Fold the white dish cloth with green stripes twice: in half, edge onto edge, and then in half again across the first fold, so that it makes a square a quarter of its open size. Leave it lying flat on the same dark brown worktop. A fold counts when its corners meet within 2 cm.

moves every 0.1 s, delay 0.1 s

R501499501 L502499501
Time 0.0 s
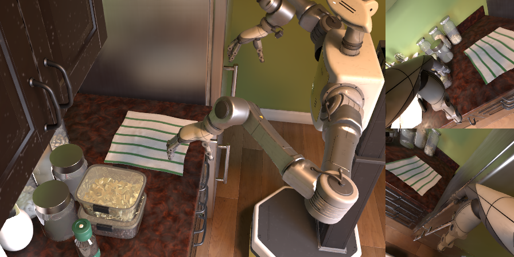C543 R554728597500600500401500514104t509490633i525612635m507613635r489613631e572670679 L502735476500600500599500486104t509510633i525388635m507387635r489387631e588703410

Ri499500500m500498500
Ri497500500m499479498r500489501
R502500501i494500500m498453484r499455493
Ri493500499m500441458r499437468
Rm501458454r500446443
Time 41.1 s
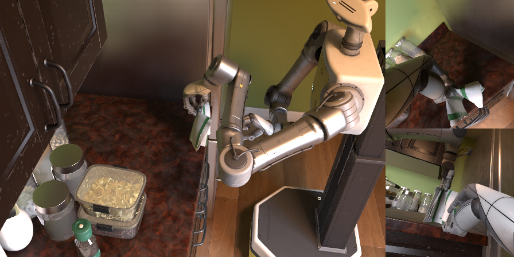C543 R543779544411543485455415528015t515529634i516573636m507547580r489543571e601802629 L506750547508600498596492473000t517459634i526447635m506447635r489449632e534728457

Lt506456475
Lt506456475
Lt506456475
Lt506456475
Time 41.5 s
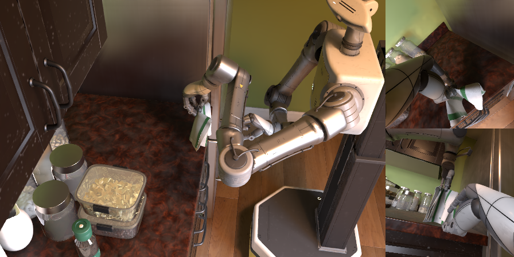C543 R543779544411543485455415528015t515529634i516573636m507547580r489543571e601802629 L506750547508600498596492473000t517459634i526447635m506447635r489449632e534728457

Lt506456475
Lt506456475
Lt506456475
Lt506456475
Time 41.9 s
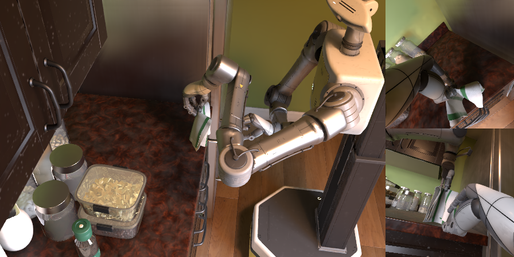C543 R543779544411543485455415528015t515529634i516573636m507547580r489543571e601802629 L506750547508600498596492473000t517459634i526447635m506447635r489449632e534728457

Lt506456475
Lt506456475
Lt506456475
Lt506456475
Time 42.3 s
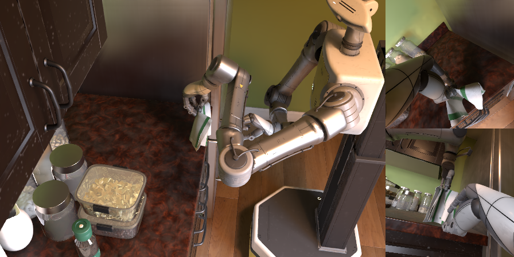C543 R543779544411543485455415528015t515529634i516573636m507547580r489543571e601802629 L506750547508600498596492473000t517459634i526447635m506447635r489449632e534728457

Lt506456475
Lt506456475
Lt506456475
Lt506456475
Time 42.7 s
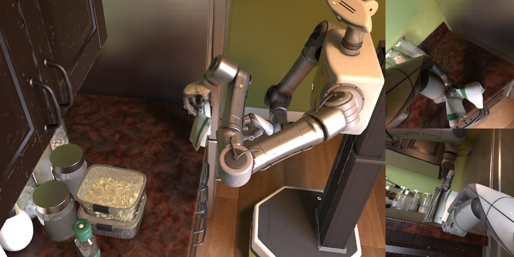C543 R543779544411543485455415528015t515529634i516573636m507547580r489543571e601802629 L506750547508600498596492473000t517459634i526447635m506447635r489449632e534728457

Lt506456475
Lt506456475
Lt506456475
Lt506456475
Lt506456475
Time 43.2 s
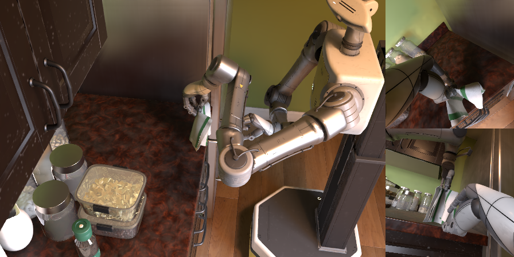C543 R543779544411543485455415528015t515529634i516573636m507547580r489543571e601802629 L506750547508600498596492473000t517459634i526447635m506447635r489449632e534728457

Lt506456475
Lt506456475
Lt506456475
Lt506456475
L497502502499500499500t506456475
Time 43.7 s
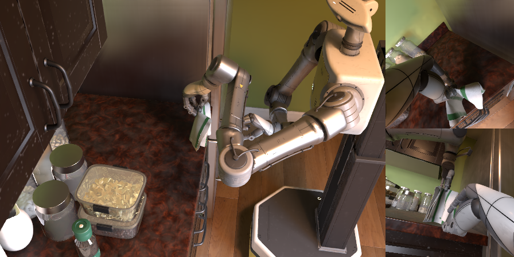C543 R543779544411543485455415528015t515529634i516573636m507547580r489543571e601802629 L506750547508600498596492473000t517459634i526447635m506447635r489449632e534728457

L492506504499500497500t506456475
L484511506498500494500t506456475
L476516508497500492500t506456475
L471518510497500491500t506456475
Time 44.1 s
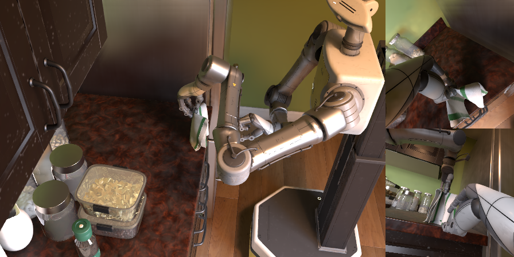C543 R543779544411543485455415528015t515529634i516573636m507547580r489543571e601802629 L500754549515599496595485473000t517459634i526447635m506447635r489449632e533729460

L470518510497500490500t506456475
L470518510497500491500t506456475
L471519510498500491500t506456475
L472521509498500491500t506456475
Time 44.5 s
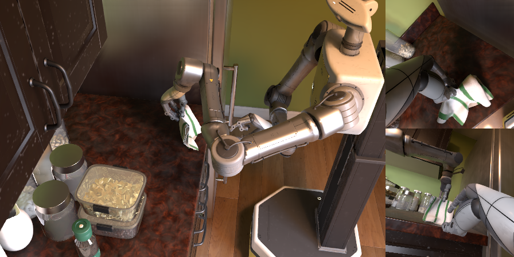C543 R543779545411543485455415528015t515529634i516573636m507547580r489543571e601802629 L487762552530595492591469474000t517459634i526447635m506447636r489449632e530730469

L473522509497500492500t506456475
L473522509497500492500t506456475
L473522509497500492500t506456475
L472522509497500492500t506456475
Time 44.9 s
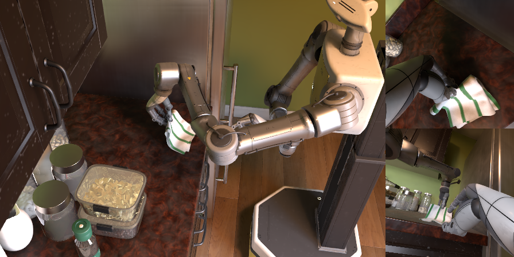C543 R543779545411543485455415529015t515529634i516573636m507547580r489543571e601802629 L476772555543589488586455475000t517459634i526447635m506447636r489449632e526730481

L472522510497500492500t506456475
L474519509498500493500t506456475
L478516507498500494500t506456475
L483512506498500496500t506456475
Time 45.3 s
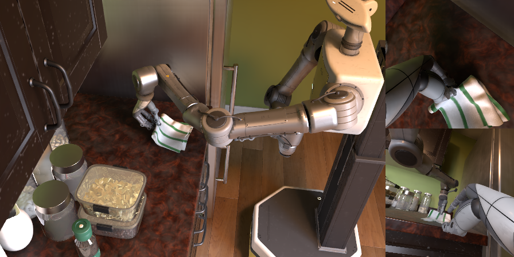C543 R543779545411543485455415529015t515529634i516573636m507547580r489543571e601802629 L464781559555582485579443477000t517459634i526447635m506447636r489449632e524729500

L488507504498500498500t506456475
L494503502499500499500t506456475
Lt506456475
L501499500t506456475
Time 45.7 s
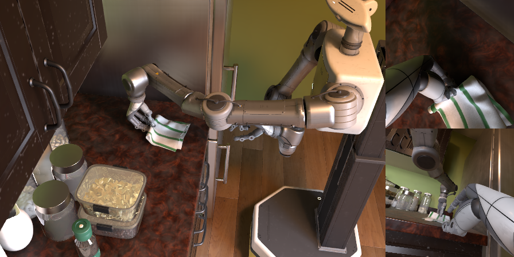C543 R543779545411543485455415529015t515529634i516573636m507547580r489543571e601802629 L459784560559579484576439478000t517459634i526447635m506447636r489449632e525726516

Lt506456475
Lt506456475
Lt506456475
L503494499t506456475
L505487499t506456475
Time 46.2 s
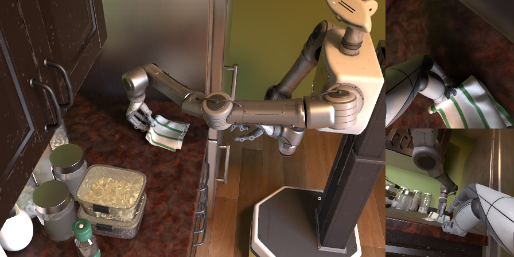C543 R543779545411543485455415529015t515529634i516573636m507547580r489543571e601802629 L459784560559579484576439478000t517459634i526447635m506447636r489449632e525725516

L508478498t506456475
L512471497t506456475
L515467495t506456475
L519468494t506456475e497489476
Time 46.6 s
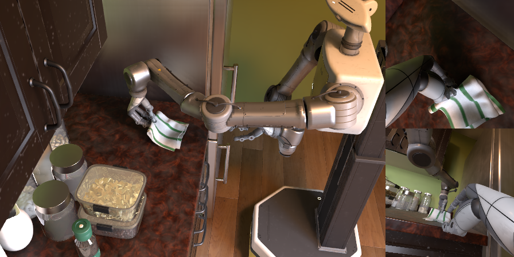C543 R543779545411543485455415528015t515529634i516573636m507547580r489543571e601802629 L462776560558580484577440478000t517459634i526447635m506447636r489449632e524724510

L521469494t506456475
L522470494t506456475
L524472494t506456475e499487479
L526474493t506456475e500480475
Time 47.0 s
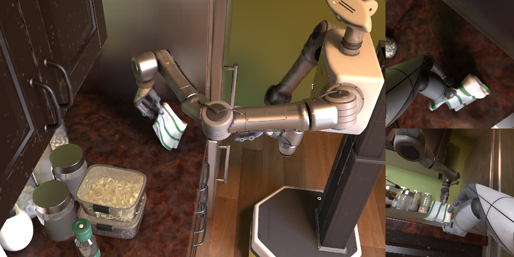C543 R543779545411543485455415528015t515529634i516573636m507547580r489543571e601802629 L470763557558580484577440478000t517459634i526447635m506447636r489449632e523720498

L528475492t506456475e501476474
L529478492t506456475e502476475
L531481492t506456475e504476475
L533486491t506456475e505483475
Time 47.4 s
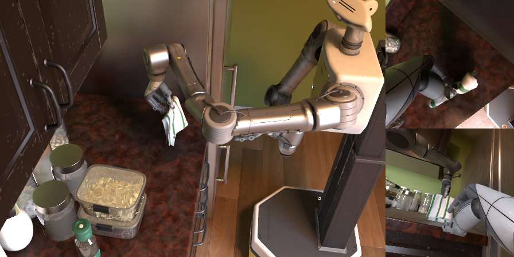C543 R543779545411543485455415528015t515529634i516573636m507547580r489543571e601802629 L480754554558580484577440478000t517459634i526447635m506447636r489449632e524711485

L531490491t506456475
L527494493t506456475
L521495495t506456475
L516496496t506456475
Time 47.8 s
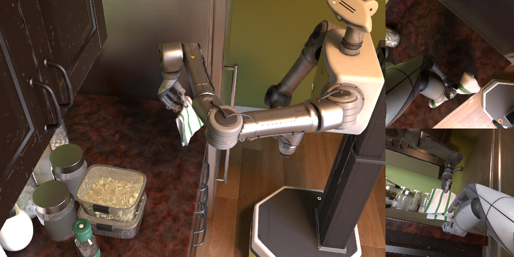C543 R543779544411543485455415528015t515529634i516573636m507547580r489543571e601802629 L494749551558580484577440478000t517459634i526447635m506447636r489449632e526706475

L510497498t506456475
L505498500t506456475
L502499501t506456475
Lt506456475
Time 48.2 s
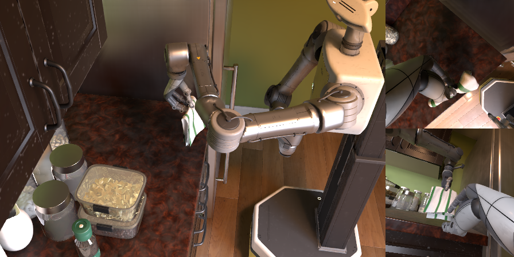C543 R543779544411543485455415528015t515529634i516573636m507547580r489543571e601802629 L498748549558580484576440478000t517459634i526447635m506447636r489449632e527706472

Lt506456475
Lt506456475
Lt506456475
Lt506456475
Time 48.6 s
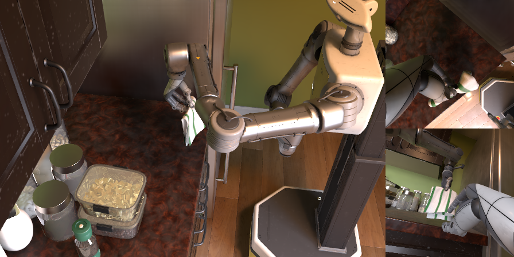C543 R543779545411543485455415528015t515529634i516573636m507547580r489543571e601802629 L498748549559579484576439478000t517459634i526447635m506447636r489449632e527706472

Lt506456475
Lt506456475
Lt506456475
Lt506456475
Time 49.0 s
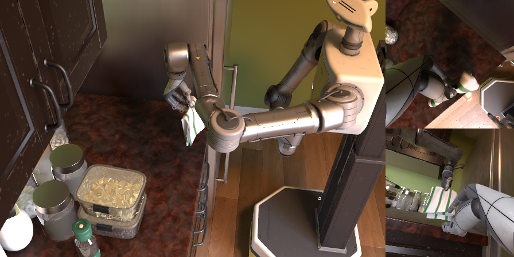C543 R543779545411543485455415528015t515529634i516573636m507547580r489543571e601802629 L498748549559579484576439478000t517459634i526447635m506447636r489449632e527706472

Lt506456475
Lt506456475
Lt506456475
Lt506456475
Lt506456475
Lt506456475
Lt506456475
Lt506456475
L501500501t506456475
L499503501t506456475
L496507503t506456475
L493510505t506456475
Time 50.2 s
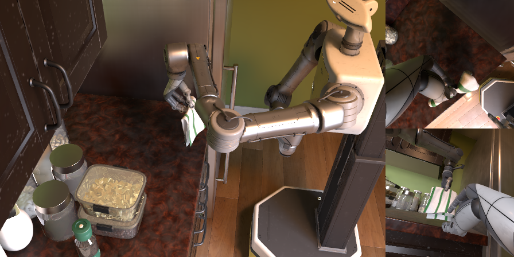C543 R543779545411543485455415528015t515529634i516573636m507547580r489543571e601802629 L497749549559579484576439478000t517459634i526447635m506447636r489449632e527706472

L491511507t506456475
L490509509t506456475
L491507511t506456475
L494506514t506456475
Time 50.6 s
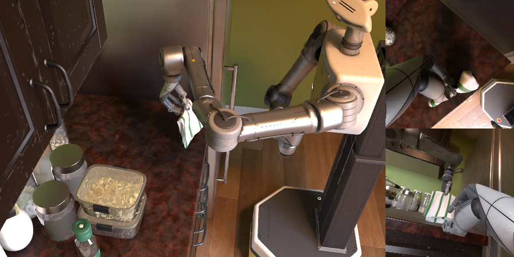C543 R543779545411543485455415528015t515529634i516573636m507547580r489543571e601802629 L493754552559579484576439478000t517459634i526447635m506447636r489449632e525709476

L497505515t506456475
L499503512t506456475
L500501508t506456475
Lt506456475
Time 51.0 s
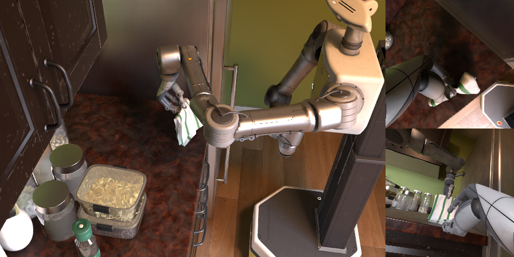C543 R543779545411543485455415529015t515529634i516573636m507547580r489543571e601802629 L491756557559579484576439478000t517459634i526447635m506447636r489449632e524710482

Lt506456475
L501499500t506456475
Lt506456475
Lt506456475
Lt506456475
Lt506456475
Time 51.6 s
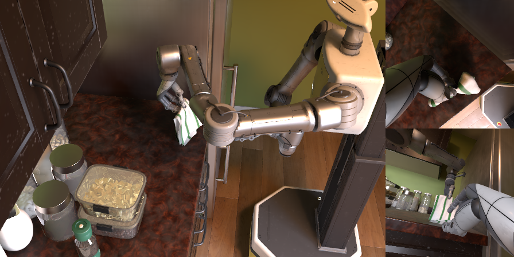C543 R543779545411543485455415528015t515529634i516573636m507547580r489543571e601802629 L490756558559579484576439478000t517459634i526447635m506447636r489449632e524710483

Lt506456475
L498502502t506456475
L493505504t506456475
L487509506t506456475
L482512508t506456475
L481514509t506456475
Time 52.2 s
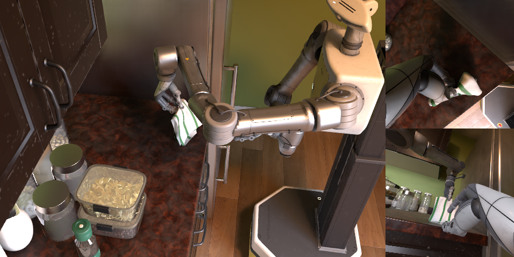C543 R543779545411543485455415528015t515529634i516573636m507547580r489543571e601802629 L488758559559579484576439478000t517459634i526447635m506447636r489449632e523712486

L482514508t506456475
L482515507t506456475
L482515507t506456475
L483516507t506456475
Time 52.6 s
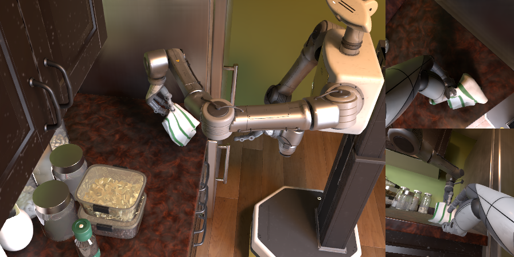C543 R543779545411543485455415529015t515529634i516573636m507547580r489543571e601802629 L478765563559579484576439478000t517459634i526447635m506447636r489449632e523714494

L483517506t506456475
L484518506t506456475
L484518506t506456475
L484519506t506456475
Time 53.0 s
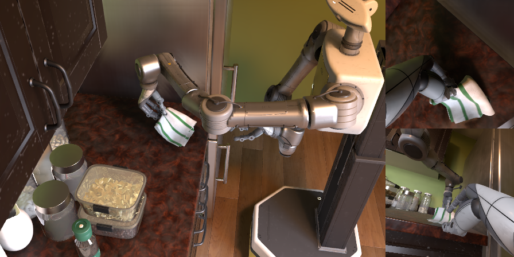C543 R543779545411543485455415529015t515529634i516573636m507547580r489543571e601802629 L471772565559579484576438478000t517459634i526447635m506447636r489449632e523718504

L484518506t506456475
L486515506t506456475
L488511505t506456475
L491508503t506456475
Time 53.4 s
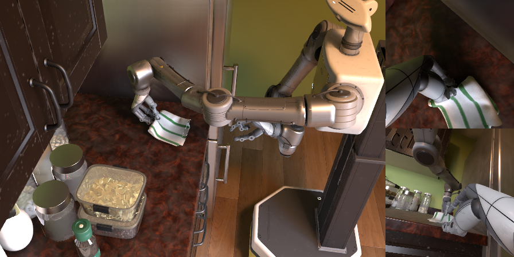C543 R543779545411543485455415529015t515529634i516573636m507547580r489543571e601802629 L463781568560579484576438478000t517459634i526447635m506447636r489449632e524720517

L494505502t506456475
L498502501t506456475
Lt506456475
Lt506456475
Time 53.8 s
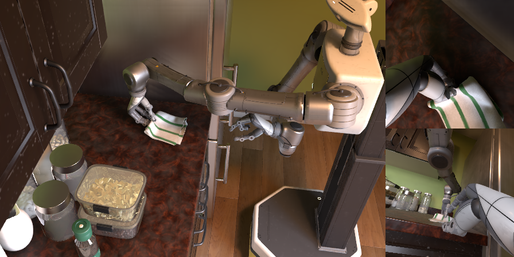C543 R543779545411543485455415529015t515529634i516573636m507547580r489543571e601802629 L459784569559579484576439478000t517459634i526447635m506447636r489449632e527720529

Lt506456475
Lt506456475
Lt506456475
Lt506456475
Lt506456475
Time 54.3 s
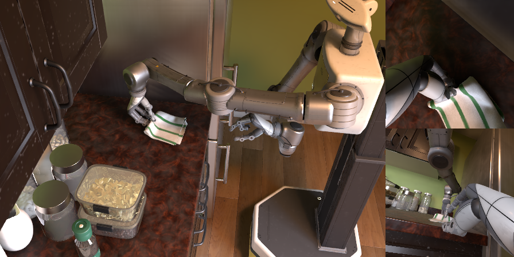C543 R543779545411543485455415529015t515529634i516573636m507547580r489543571e601802629 L459784569559579484576439478000t517459634i526447635m506447636r489449632e527720529

Lt506456475
Lt506456475
Lt506456475
Lt506456475
Lt506456475
Lt506456475
Lt506456475
Lt506456475
Lt506456475
Lt506456475
Lt506456475
Lt506456475
Lt506456475
Lt506456475
Lt506456475
Lt506456475
Lt506456475
Lt506456475
Lt506456475
Lt506456475
Lt506456475
Lt506456475
L503498499t506456475
L505492498t506456475
L508483497t506456475
L511472492t506456475
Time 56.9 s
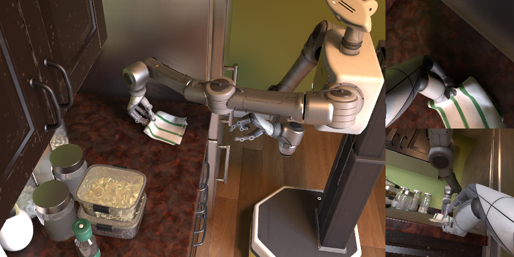C543 R543779545411543485455416529015t515529634i516573636m507547580r489543571e601802629 L459783569559579484576439478000t517459634i526447635m506447636r489449632e527720528

L514464490t506456475e491485464
L519461489t506456475e493481462
L523462488t506456475
L526465486t506456475
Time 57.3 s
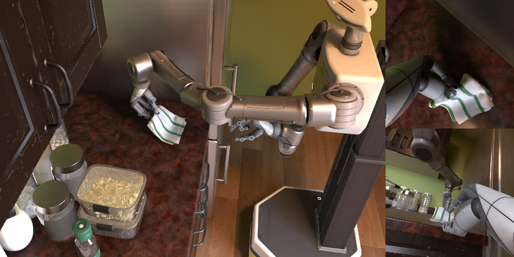C543 R543779545411543485455416528015t515529634i516573636m507547580r489543571e601802629 L465770566558580484577440478000t517459634i526447635m506447636r489449632e523714510

L528468485t506456475
L529470484t506456475
L531472483t506456475
L533477482t506456475
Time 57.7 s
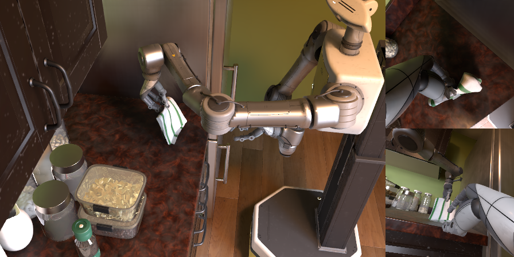C543 R543779545411543485455416528015t515529634i516573636m507547580r489543571e601802629 L476756560558580484577440478000t517459634i526447635m506447636r489449632e523709493

L534482480t506456475
L536487479t506456475
L537491478t506456475e508495467
L534495481t506456475
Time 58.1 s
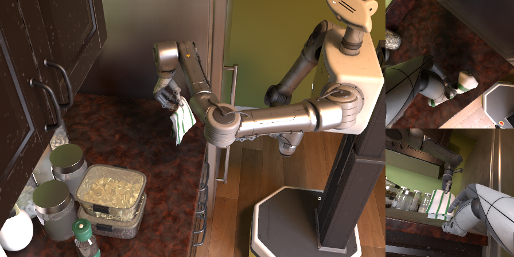C543 R543779545411543485455415528015t515529634i516573636m507547580r489543571e601802629 L490749551558580484577440478000t517459634i526447635m506447636r489449632e525707477

L529498485t506456475
R501500501 L523501490t506456475
L517501494t506456475
L508502498t506456475
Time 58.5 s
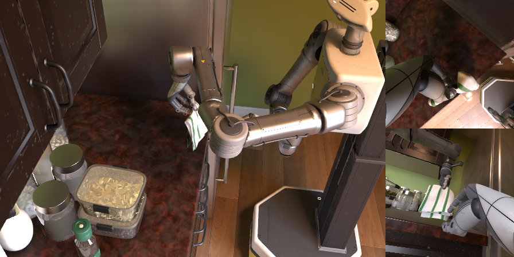C543 R543779544411543485455415528015t515529634i516573636m507547580r489543571e602802629 L502748545558580484577440478000t517459634i526447635m506447636r489449632e529706466

L500504501t506456475
L494507503t506456475
L490508504t506456475
L488507504t506456475
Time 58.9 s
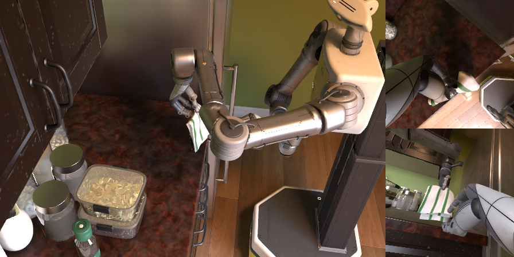C543 R543779544411543485455415528015t515529634i516573636m507547580r489543571e602802629 L503750544559579484576439478000t517459634i526447635m506447636r489449632e529708466

L487506505t506456475
L487506506t506456475
L486505506t506456475
L486504506t506456475
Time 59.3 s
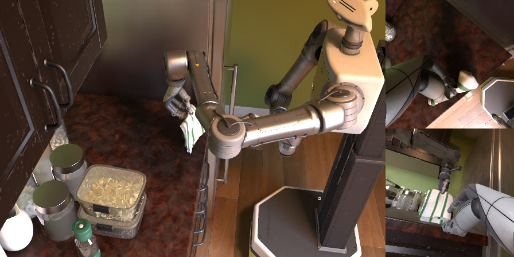C543 R543779545411543485455415528015t515529634i516573636m507547580r489543571e602802629 L497754546559579484576439478000t517459634i526447635m506447636r489449632e527710470

L486503506t506456475
L488502508t506456475
L491502510t506456475
L495502513t506456475
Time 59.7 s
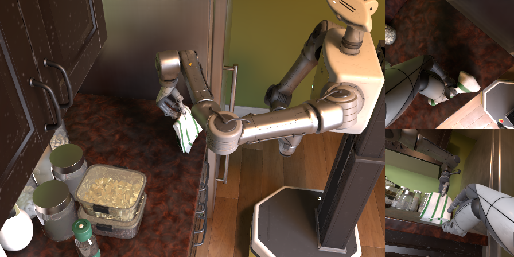C543 R543779545411543485455415528015t515529634i516573636m507547580r489543571e602802629 L490756549559579484576439478000t517459634i526447635m506447636r489449632e526710475

L499501515t506456475
L500500514t506456475
L501499511t506456475
L501499507t506456475
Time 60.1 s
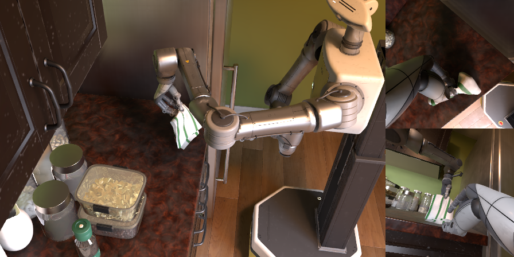C543 R543779545411543485455415529015t515529634i516573636m507547580r489543571e602802629 L488757554559579484576439478000t517459634i526447635m506447636r489449632e524711481

L502499503t506456475
Lt506456475
Lt506456475
Lt506456475
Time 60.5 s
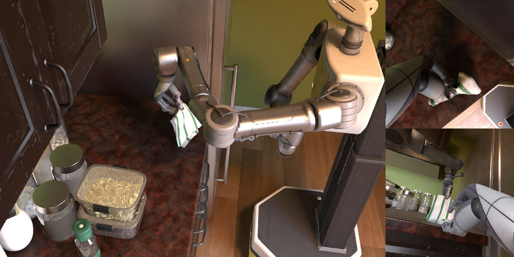C543 R543779545411543485455415528015t515529634i516573636m507547580r489543571e602802629 L488757556559579484576439478000t517459634i526447635m506447636r489449632e524711482

Lt506456475
R502499502500501500500 Lt506456475
R505499507500504500500 Lt506456475
R509499512500508500500 Lt506456475
R513499518500512500500 Lt506456475
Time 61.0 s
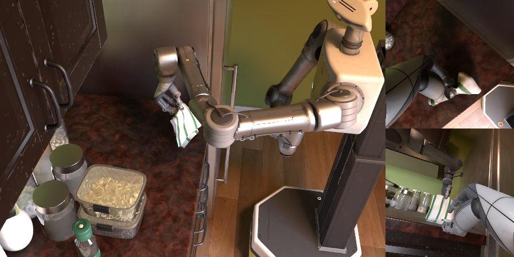C543 R544779545411543486455416529015t515529634i516573636m507547580r489543571e603802629 L488757556559579484576439478000t517459634i526447635m506447636r489449632e524711482

R515499522500514500500e526512491 Lt506456475
R515499524500516501500e533513489 Lt506456475
R514500522500515501500e535512488 Lt506456475
R511500517500512500500e530508490 Lt506456475
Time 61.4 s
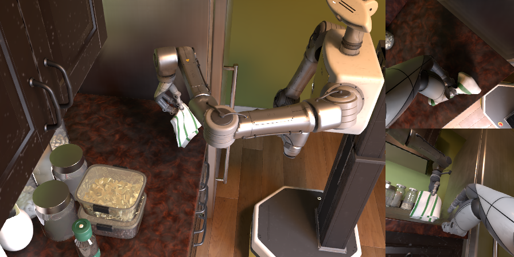C543 R549779555410543504462416538015t515529634i516573636m507547580r489543571e613807625 L488757556559579484576439478000t517459634i526447635m506447636r489449632e524711482

R508500512500508500500e518504493 Lt506456475
Lt506456475
Lt506456475
Lt506456475
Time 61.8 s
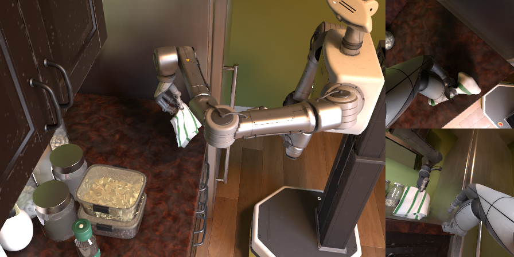C543 R552779561411543515467416542015t515529634i516573636m507547580r489543571e622809623 L488756556559579484576439478000t517459634i526447635m506447636r489449632e524711482

R501499501 Lt506456475
Lt506456475
L503497499t506456475
L508493496t506456475
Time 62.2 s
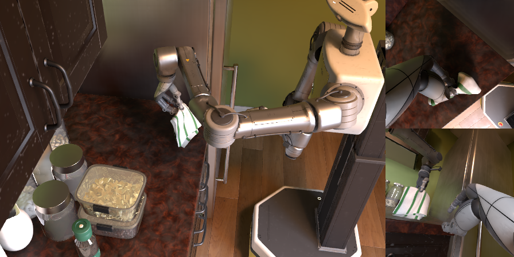C543 R552779561411543515467416542015t515529634i516573636m507547580r489543571e622809623 L488756556559579484576439478000t517459634i526447635m506447636r489449632e524711482

L515488493t506456475
L523484488t506456475
L529483485t506456475e506491477
R501499500500501500500 L532486482t506456475e508492473
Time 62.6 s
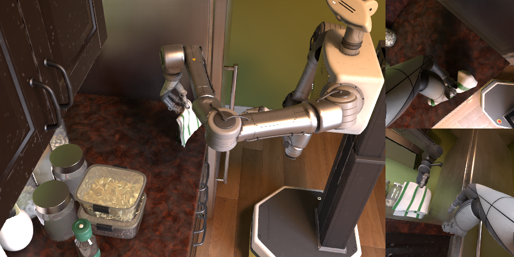C543 R552779561411543515467416542015t515529634i516573636m507547580r489543571e622809623 L496752552558580484577440478000t517459634i526447635m506447636r489449632e525710477

L533490481t506456475e508495475
L533495481498500500500t506456475e509497475
L533498482497500500500t506456475e509492478
L534501483495500500500t506456475e509481482
